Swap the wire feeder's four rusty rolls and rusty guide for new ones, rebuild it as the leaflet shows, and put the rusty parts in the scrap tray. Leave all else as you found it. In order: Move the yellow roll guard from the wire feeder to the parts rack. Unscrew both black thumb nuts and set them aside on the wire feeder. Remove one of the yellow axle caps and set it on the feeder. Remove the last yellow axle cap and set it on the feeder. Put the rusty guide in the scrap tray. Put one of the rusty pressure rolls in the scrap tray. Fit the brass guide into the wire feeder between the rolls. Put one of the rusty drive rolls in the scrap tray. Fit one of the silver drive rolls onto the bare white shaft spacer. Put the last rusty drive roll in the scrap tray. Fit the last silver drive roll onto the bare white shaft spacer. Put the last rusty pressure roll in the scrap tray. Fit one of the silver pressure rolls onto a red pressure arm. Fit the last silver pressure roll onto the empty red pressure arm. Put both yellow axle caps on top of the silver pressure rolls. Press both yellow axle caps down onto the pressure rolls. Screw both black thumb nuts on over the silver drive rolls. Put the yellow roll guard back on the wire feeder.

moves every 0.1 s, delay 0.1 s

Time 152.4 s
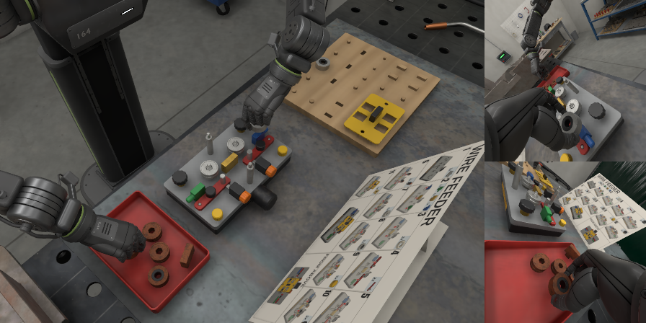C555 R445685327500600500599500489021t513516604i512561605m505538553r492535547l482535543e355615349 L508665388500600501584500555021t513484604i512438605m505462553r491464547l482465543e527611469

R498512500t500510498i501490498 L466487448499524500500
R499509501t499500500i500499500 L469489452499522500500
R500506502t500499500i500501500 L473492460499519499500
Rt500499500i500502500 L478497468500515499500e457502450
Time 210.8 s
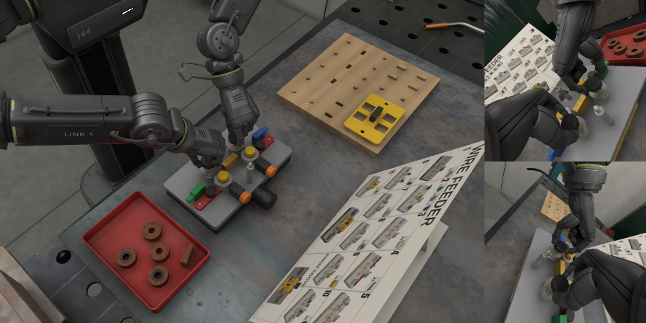C555 R484670370498600499598502520015t512520604i513558605m505538553r492535548l482534543e394601348 L498670386499600501471499596014t514479604i513442605m505463553r492465548l482466543e522590468

R499499502501554498500i503480493 L500499501499554500500e510511517
R500499501500552498500t504521494r499501499 L500499500498552500500t499482495r500499499l500499500e515532516
R500499501499550498500 L500499500498549501500e519554515
R501499502499554499500 L501499501499553501500
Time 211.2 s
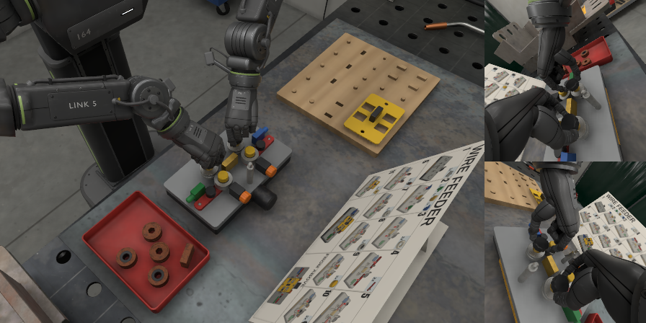C555 R484670370499600500593501463015t511521604i515558605m505538553r491536547l482535543e397602349 L498670385501600501529498596014t514480604i513443605m505463553r492464547l482465543e526597473

R501499502499561500500e546486519 L501499501500561502500
R501499502500561500500e553473528 L501499502499561502500
R501499502499551500500t506521494i501480494e549465532 L500499502499552503500t497481494
Rt503511498i500490498e534467528 Lt498490498i501510498
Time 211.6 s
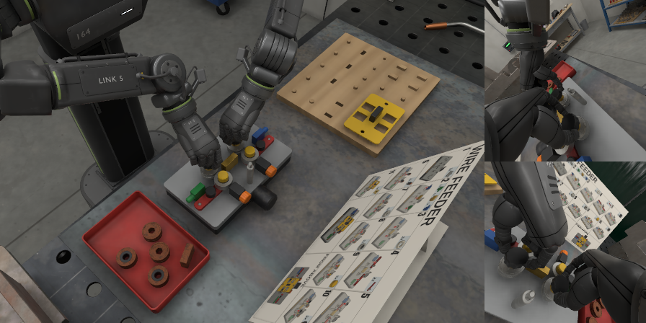C555 R484670370500600501552501415015t510520604i515558605m505538553r491536547l482535543e411596355 L498670386501600501580499560014t515479604i513442605m505463553r492464547l482465543e527613469

R500499501499506501500t500501500i500501500 L500499501499507501500t500501500i500501500
R500499500499480501500t501499500e492486501 L500499501500480500500i501500500
R500500500500456501500t501499500i501502500 L500499501500455500500t501502500i501500500
R499500501500442500500t501499500i501502500 L500499501500440500500t500503500i500500499
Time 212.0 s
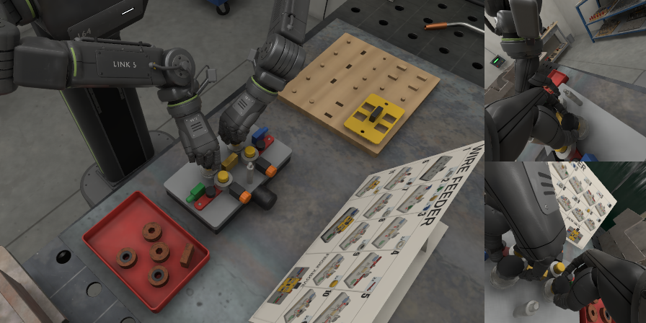C555 R485670370500600500560500420019t510518605i515560605m505538553r491536547l482535543e411590358 L499670386501600501575499566017t515480604i514439606m505463553r492464547l482465543e527612471

R498499501500438500500t500499500i500503500e458510479 L499499501499437500500t500504500i499499499
R498499500500439500500t500497499i500502500e462514481 L498498501499440501500t499505500i499498499m500501503r500500502l500502502e494459504
R498499500500443500500 L497498501499445501500t499503500i500497500m500501506r500501503l500501502
R499499500501446499500t501497500i499501500m500499504r500499503l500500502 L497498501498448501500t499502500m500501506r500502506l501502505
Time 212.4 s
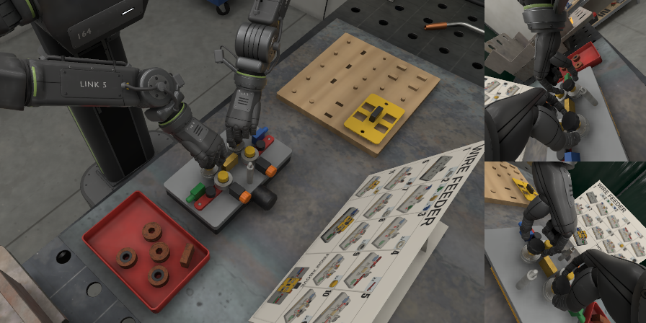C555 R484670370498600500597502476022t510515604i515562605m505538553r491536547l482535543e399592352 L499670386500600502516498599022t514485604i513436605m505464556r492465549l481466544e527599474

R501498500501449498500t502499500m500500505l500499503e485519490 L498498500498449500500i500500501m500500505l500500503
R502498500501448498500i498501500m500500505r500498506l501498505e486546485 L499498500498446499500t499500500i500501500m500499504r500500503l500500502
R501498500501445498500t501500500m500500505e490567484 L499498500499444499500r500500502l500500501
R499500499501439499500t501505500i499496500m500499505r500499505l501499504 L499499499499439499500t499495500i500504500r500500502l501501503e483497460
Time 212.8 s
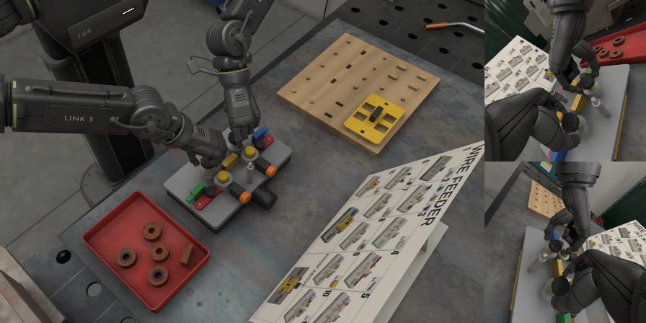C555 R485670370498600498594502533023t512514604i513563605m505537559r491534552l482533547e394603348 L499670386499600500458499591023t513486604i513436605m505463562r492466553l482466547e525599469

R498499500502434499500l500500503 L498499500500434500500i500504500e470483448
R499499501502435499500i500495500 L499499501500436499500i500504500e460469445
R499498503502446499500t500504500i500499500 L499498502500446499500t500501500i500505500r500500501e457466451
R499498503502466499500 L500498501500466498500e466473467
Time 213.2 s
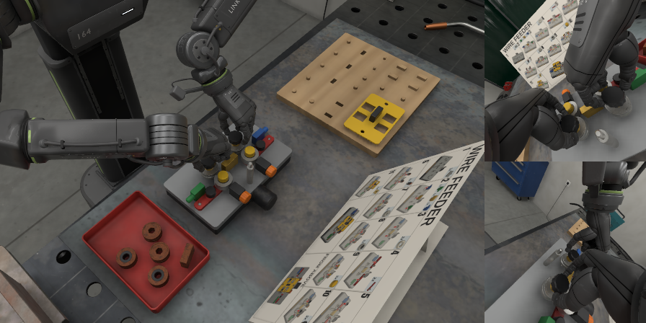C555 R484670370500600499551501586017t513519604i513561606m505536562r491534555l482533550e402616349 L499670386498600499410499544018t512483604i513441605m505463562r492466555l482467550e514591454

R499499502501492499500t500500501 L500498501501491498500i500505500
R500500502500518500500t500505499i501491498l501500499 L500499502501518499500t501496499i500503499
R500500501499543500500t501512497i502484496m500500497r500500498l501500498 L500499502501543500500t501488498i501510497m500500499r500500498l500500498
R500499501499559501500i502486497e469474492 L499499502500558500500t502481495i503517494m500500497
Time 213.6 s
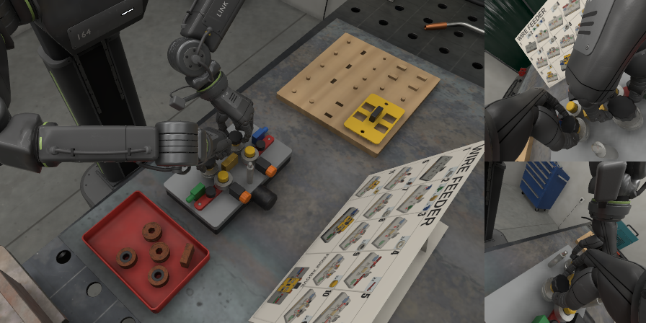C555 R484670370500600499556501583015t512520604i513559605m505536562r491534555l482533549e400616348 L499670385500600500413500549017t513482604i513443605m506463562r492466555l482467550e512587453

R499499501500564500500t502513497i502486497r500500497l501500498 L499499502500563500500t500479494i503519493r500500497
R499499501500563499500t502515496i502484496m500500497l501500498 L499499502499563500500i503520493m500500497l501500498e528513544
R499499502501560498500t502517495i501482495r500500498e493465503 L500499502500561501500t500481495m500500497r500500498e525518539
R499499503501557499500t502519494i501480494m500500497r500500498l500500498e499485502 L500500503500560501500r500500498l501500498e519516531
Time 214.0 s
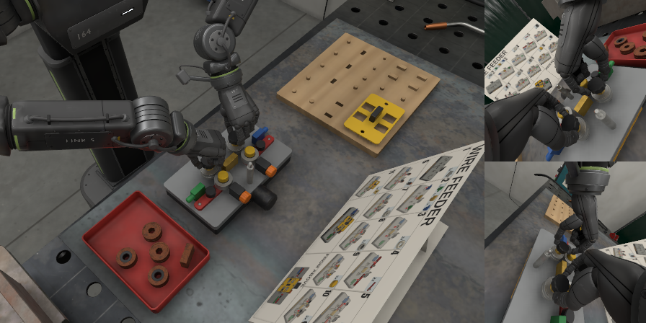C555 R484670370498600499597502526014t513521604i514558605m505536558r491533552l483533547e394604348 L498670385500600501465499594015t514480604i513443605m506463558r492466552l483467547e521590466

R499499503501556498500m500500497r500500498l500500498 L500500503499557501500i503520493m500500497r500500498l500500498
R500498501500554498500r500500498 L501499501498554500500e513524516
R500498501499553498500m500500498r500501498l500501498 L501499500498551500500t499483495m500500498r500500498l500500498e517547514
R501498501499554499500 L501499500499553501500i503522492m500500498r500500498e517565509
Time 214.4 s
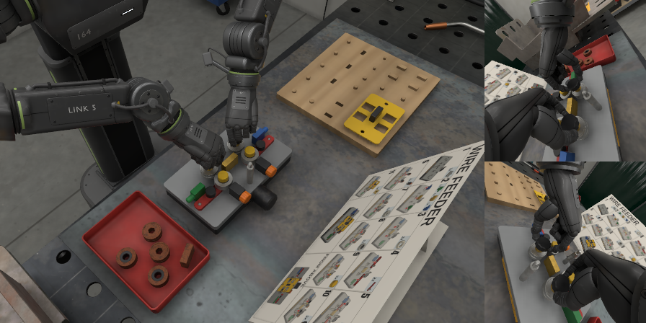C555 R484670370499600500594501466014t513521604i512559605m505537555r492533550l482533545e396604348 L498670385501600501525498597014t514480604i513443605m506463555r492466550l482467545e525596473

R501499502499560500500e543489516 L501499501500560501500
R501499501499562500500t503519494m500501499r500501498l500501499e553475526 L501499502499563502500
R500499501499554500500e550467530 L500499502499555503500i503521493m500499499r500499499l500499499
R500498501499536500500t502512497i502488497r500500499e537466528 L501499502498537503500t499489498i502513497
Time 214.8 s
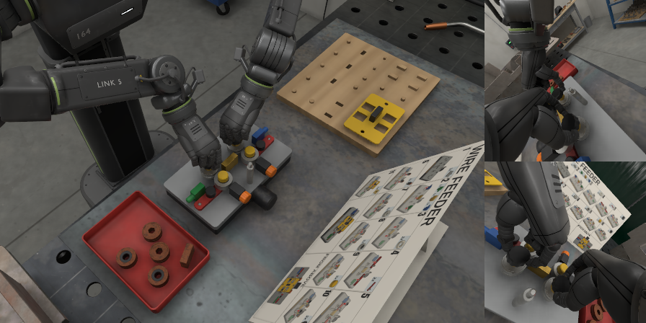C555 R484670370500600501555501416015t512520604i512558605m505537553r492535548l482534543e410598354 L498670385501600501578498562014t514480604i513442605m506463553r492466549l482467544e527614470

R500498501499511501500t500502500i500498500m500499501r500500501l500499501e517474517 L500499501499511502500t500498500i500502500m500500501r500500501l500500501
R500498501499485501500t501500500i500501500 L500499501500485501500t500501500i499500500m500501501r500501501l500501501
R500499501500460501500t501499500i500502500r500500501e475493490 L500500501501459499500t500502500i499500500
R499499501500443500500t501499500i500502500 L500500501500443499500t500503500i500499500
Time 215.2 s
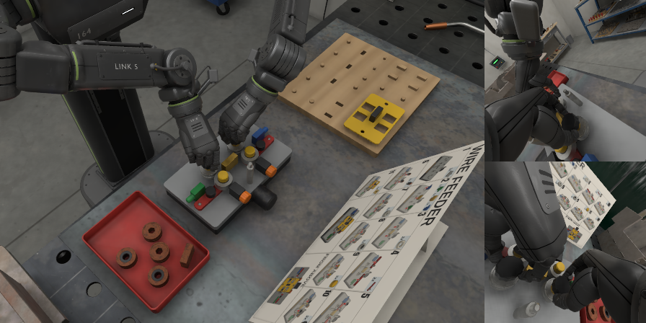C555 R485670370500600500557500418018t512518604i512560605m505536554r492535549l482533544e411592357 L499670386500600501576499565017t514481604i513439606m506463554r492467549l482467545e527614470

R498499500500438500500t500499500i500503500 L499499501499438500500t500503500i500499499
R498499500500439500500t500496500i500504500m500500502r500500502l501500501 L498498502498440501500t500504500i500499499
R498499500501443500500t500497500m500500505r500500503 L497498502498444501500i500499499
R499499500501447499500m500500505l501499504 L497498501499448501500
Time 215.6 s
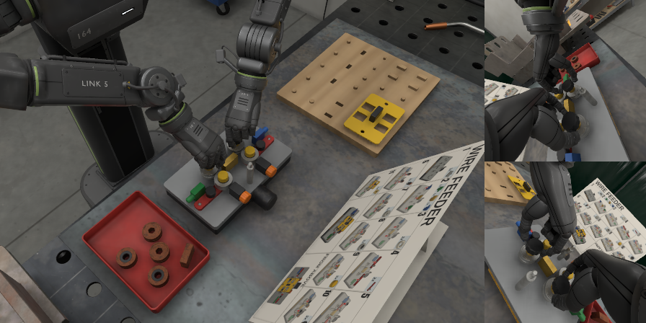C555 R484671370498600500596502472022t512515604i512563605m505536556r492534550l482533545e400592352 L499670386500600501519498598021t514484604i513437605m506463554r492467549l482467545e527600474

R500498500501450498500m500500505e487510493 L499498500499450501500
R502498500501450498500t501500500r500500502e485539485 L500498499498449500500m500500501r500500501l500500501
R502498500501448498500m500500502l500500502e488563482 L500499500499447499500t499500500i500499501m500501505r500500503
R500499499501444499500t501503500i501497500m500501502r500499503l500500502 L499499499499443499500t499497500i500501501m500500508r500499506l500500505
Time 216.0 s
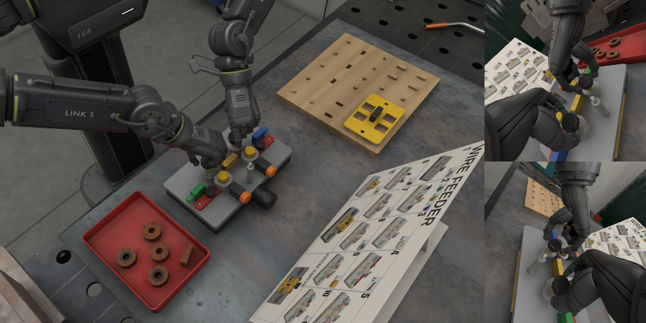C555 R485670370498600498596502528023t512514604i512564605m505536561r492534553l482532548e395600349 L499670386499600500463499593022t514485604i513437605m506463556r492467550l482467545e525599470

R498499499502437499500t500505500i500495500 L498499499500438499500t499495500i500504500e477490454
R498499501502434499500t500505500i500495500 L498499500500434499500i500505500e463474445
R499499503503441499500t500505500i500495500r500500501 L499499502500442499500t500501500i500505500e457466448
R499499503502456499500t500504500i501499500 L500498502500456498500t500501500i499504500e461468460
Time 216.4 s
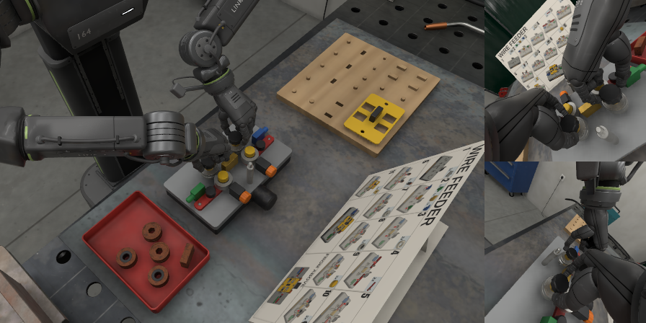C555 R485670370499600499556501583017t513519605i512560606m505537563r492533555l482532550e401615349 L499670385498600499413499549018t512483604i513441605m506463562r492466555l482467550e516593455

R499499502501482499500t500500499i501498500 L500498502500482498500i499505500
R499498502500507500500t500508498i502490498m500500499r500500499l500501499 L499498502501506499500t500495499i500505499
R499499502499534500500t500515496i502482495m500500497r500500497l500500498 L500499502501534500500t501487498i502512497m500500498r500500498l501499499
R499499501499554500500t501515496l501500498 L500499502501553500500t502479495i503519493m500500497l501500498
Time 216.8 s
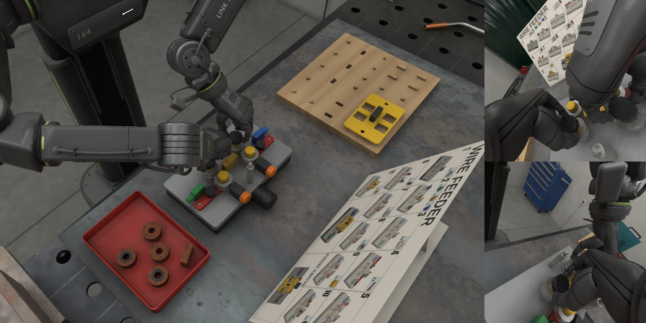C555 R484670370500600500551500586015t512520604i513559605m505537561r492534554l482533549e402616349 L499670385500600500410500544016t513482604i512443605m506463562r492466555l482467549e512588452

R499499501499563500500t502517496i502482495m500500497l501500498e471467494 L499499502500562500500t501479495i503520493r499500497l501500498
R500499501500564499500t503519495i502480494m500500497r500500498l501500498 L499499502499563500500t500478494i504521493m500500497l500500498e528511545
R499499501501561499500t503520494i503479493r500500498l500500498e493454505 L499499502500562500500r500500498l500500498e525514541
R499499502501558499500m500500497r500500498l500500498e497474503 L500499503500560501500i504522492m500500497r500500498l500500498e521517535
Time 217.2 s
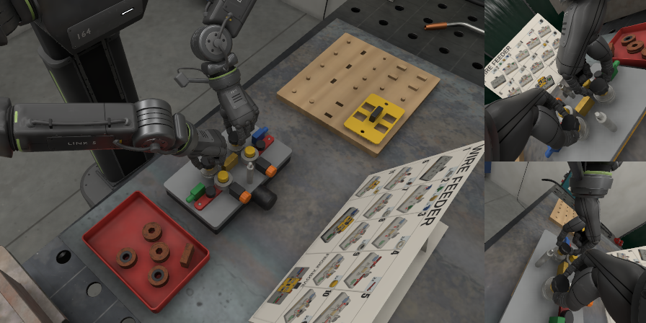C555 R484671370498600499595502532015t513520604i512558605m506537558r492533551l483533547e394604348 L498670386500600501458499591014t513480604i514443606m506463558r491466552l482467547e520590465

R499499502501557499500i503480494r500500498l500500498 L500500502500559501500t500481494i502522492r500500498
R500498502500555498500 L500499501499555501500m500500497r500500498l500499498e512517518
R500498502499554498500t504520494m500500498r500501498l500501498 L500499500498552501500e515537515
R500498502499553498500 L501499500498551501500t500482495m500500498r500499498l500499498e517558511
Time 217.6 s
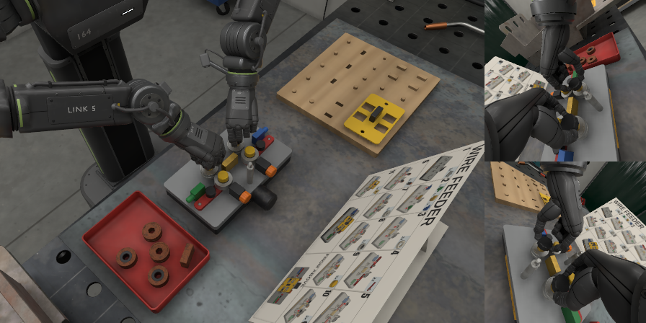C555 R484670370499600500596501472014t512521604i513559605m506537555r492534549l482533544e396601349 L498670386500600502520498598014t513480604i512443606m506463555r492466550l482466545e525595472

R501499501499558499500e537500512 L502499501499557501500
R501499502500563500500m500501498r499501499l500501499e550483523 L501499502499564502500i504522492m500499498r500499498l500499499
R500499501499558500500e551472529 L501499502499559502500
R500499501499546500500e544467531 L500499502498547503500
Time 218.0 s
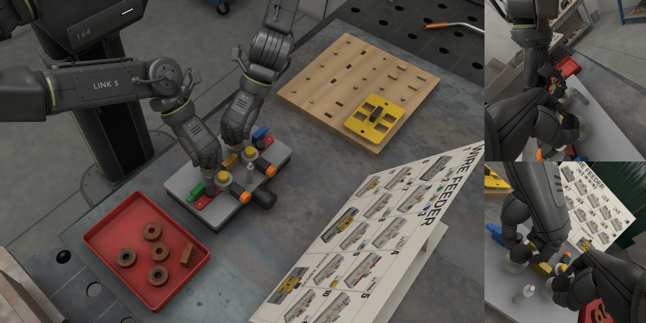C555 R484671370500600501559501419015t512521604i513558605m506538553r491535548l482534543e409598354 L498670385501600502575498566014t515480604i513442606m506462553r492465548l482465543e527613471

R500498501498528500500 L500499502499529502500
Rr500501499l500501500
R500499501499506501500 L500499501t498482494r500499499
R500499501500502501500 L500499501500502500500
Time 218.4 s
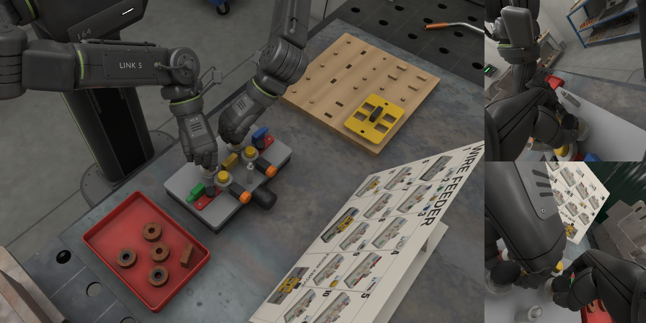C555 R484670370501600500538500407015t512520604i513557605m506538553r491536547l482535543e416592359 L498670386500600501589500546014t514479604i513442606m506462552r492465547l482465543e526616467

hold
hold
Rt506521494i503481494
R500499501500496500500t503512497i501489497e500495502 L501499501500496500500t499490498i501513497
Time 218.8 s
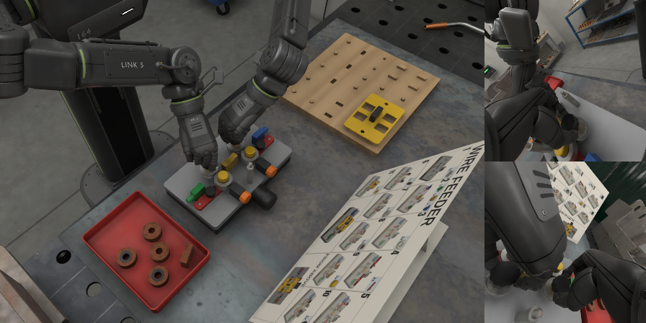C555 R484670370500600500537500407015t512520604i513558605m506538553r491536547l482535543e416592359 L498670386500600501589500545014t513479604i513442606m506462552r492464547l482465543e526616466

R500499501500488500500t500501500i500499500e494491500 L501499501500488500500t500499500i500501500
R500499501500473500500t500499500i500501500 L501499501500473500500t500501500i500499500
R500499501500454501500t500499500i501501500 L501499501500454500500t500501500i500499500
R500499501500441501500t500499500i501502500 L501499500500441500500t500502500i500499500
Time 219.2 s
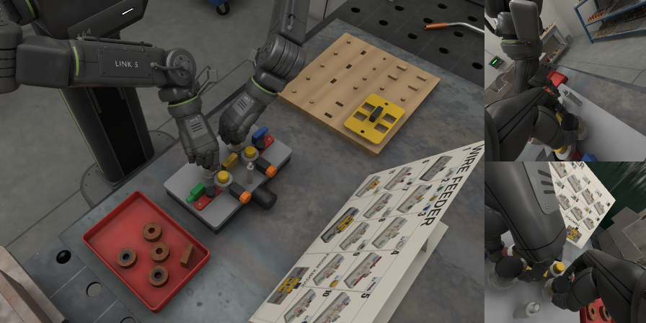C555 R485670370500600500558500419019t512517605i512559605m506538553r491536547l482535543e412590358 L499670386500600501576499565017t513480604i513439606m506462552r492464547l482465543e527613471

R498499501500437500500t499498500i500503500 L499499501499437500500t500503500i500499500
R498498501501439499500t500496500i500505500m500499503r500499502l500500501e461512481 L498498502499439501500t500505500i500497499m500501503r500500501l500501502
R497499500501443499500m500500505r500498505l501498504 L497498502498444501500i500497499m500501505r500502505l500501503e493468497
R498499500501446499500t501498500i500502500m500500505r500500504l500499503e481506492 L497498501498447501500i500498499r500501504
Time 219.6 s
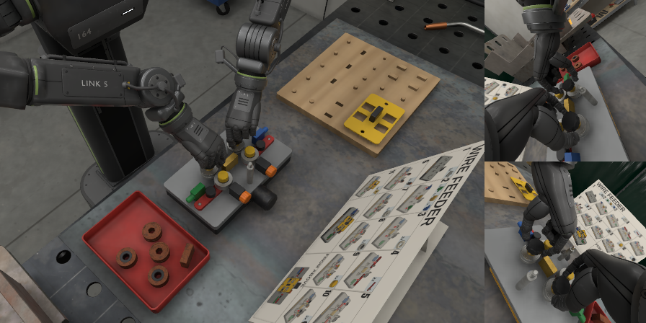C555 R484670370498600500597502474024t512514605i513564605m506537555r491535549l482535544e399592352 L499670386500600502517498598022t513485604i513436605m506463555r492465548l482466545e527600474

R500499499500449499500t501500500m500500505r500500502l501498504e487518491 L498498500498449500500t500501500m499500505l501502503
R502497500500449498500m500499504r500500502l500500502e486544485 L500498499498448500500i500501500m499500505r500502503l501502503
R502498500501447499500m500499504e489563484 L500498499499446499500r500502503
R499498500502442499500t500504500i500496500r500499504l500499503 L499498499499442499500t500496500i500503500m500500503r500500504l500500503
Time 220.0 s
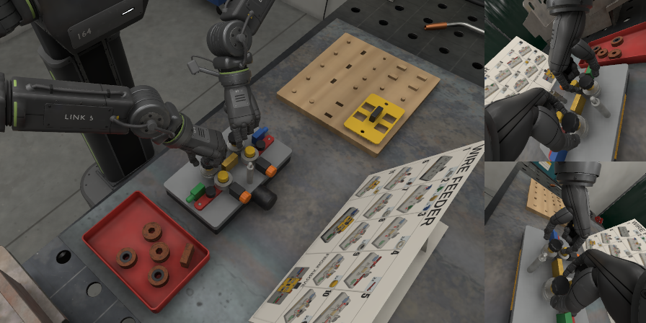C555 R485670370499600498595502531024t513514605i513564605m506537561r492534553l482534548e395602348 L499670386499600500461499592023t513486604i513436605m505463561r492467553l482468548e525599469

R498499500502436499500t500505500i500495500 L498499500500436499500t500495500i500504500l500499502e474486451
R498498501503434499500t500505500i500494500 L498499501500435499500i500504500e462472445
R499498503502444499500t500505500i500497500 L499499502500444499500t500501500i500504500e457465449
R499499503502461499500t500504500i500499500 L500498501500461499500i499504500e463470463
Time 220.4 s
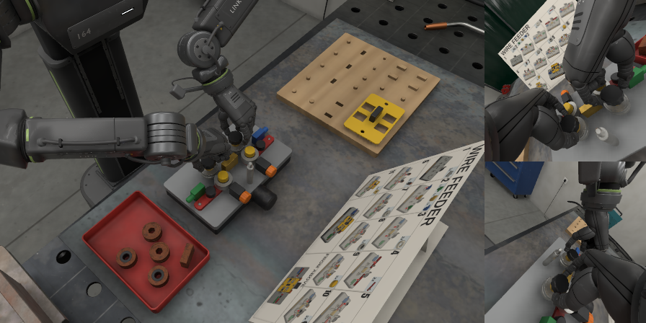C555 R484670370499600499553501585017t513519605i512561606m506537562r492534556l482532550e401616349 L499670386499600499411499546018t512483604i513440605m505463562r492466556l482467550e515593454

R500499502501487499500t500501500i501497500 L500498501501486499500i499504500
R500499502500512500500t500508498i501488497m500500499r500500499l501501499 L500498502501512499500i500504500
R500499501499539500500t501516495i503480494m500500497r500500497l501500498 L500499502501538500500t501494499i501505499
R500499501499556500500t501518495i502480494l501500498e467478491 L500499502500556500500t501486498i502512497m500500497r500500498l500500498
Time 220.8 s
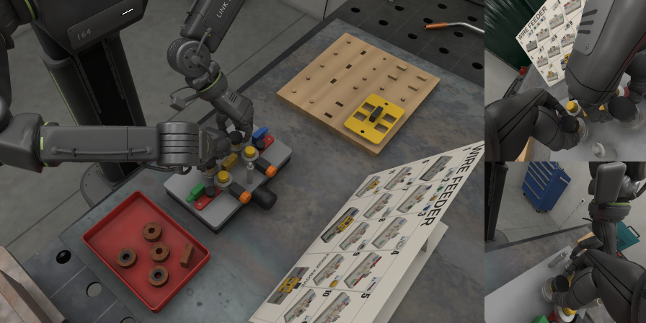C555 R484670370500600500554500584015t512520604i513559605m506537561r492534555l482533549e401617349 L499670385500600500411500546018t513484604i513443605m505463562r492466556l482467550e512588453

R499499501499564500500t503520494i503479494m500500497l501500498 L499500502500563500500t501480495i502517494
R499499501500563499500i503479493m500500497r500500498l501500498 L499499502499563500500t501480495i503518494r500500497l501500498e527511543
R499499502501560499500r500500498l500500498e492460503 L499500502500561500500t500481495m500500497l501500498e525517540
R498499502501558499500m500500497r500500498l500500498e498480502 L500500502500560501500i503519493r500500498e520518533
